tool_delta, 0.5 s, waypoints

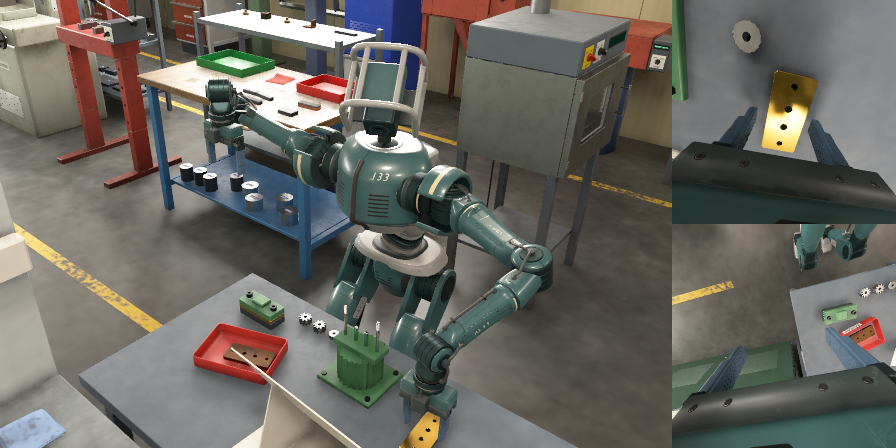R -300 702 1554, 0 100 0, 76 0 -65, 110. L 194 1035 932, 0 100 0, 81 1 -59, 72. Base. Camera 1867, 0 50 87, 100 0 0

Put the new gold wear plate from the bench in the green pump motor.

R499501499 L498504518 B500500500
